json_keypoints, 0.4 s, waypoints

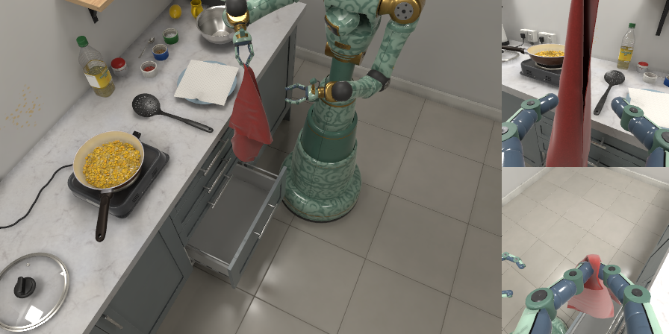R 444 -195 1311, 62 49 -61, 62 -78 0, 0, tips 0 0 97, 0 7 99. L 394 -75 1185, 42 -90 -9, -91 -42 1, 36, tips 0 23 96, 0 -23 97. Camera 1258 266 2193, -47 -27 -84, -45 89 -3
{"right": {"points": [369.7, -254.0, 1384.5, 437.7, -187.2, 1310.9, 450.1, -202.8, 1310.9], "thumb": [0.0, 0.3, 96.9], "index": [0.0, 7.0, 99.1]}, "left": {"points": [344.0, 33.5, 1195.2, 369.0, -86.7, 1185.1, 419.6, -63.2, 1184.7], "thumb": [0.0, 23.3, 96.5], "index": [0.0, -23.4, 96.8]}}

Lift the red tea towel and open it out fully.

{"right": {"points": [376.1, -249.3, 1391.8, 436.6, -188.5, 1307.4, 451.1, -201.9, 1310.4], "thumb": [0.0, 18.5, 84.5], "index": [0.0, -22.7, 78.6]}, "left": {"points": [344.5, 34.3, 1193.7, 368.9, -86.2, 1185.0, 419.9, -62.8, 1184.6], "thumb": [0.0, 23.4, 96.4], "index": [0.0, -23.6, 96.5]}}
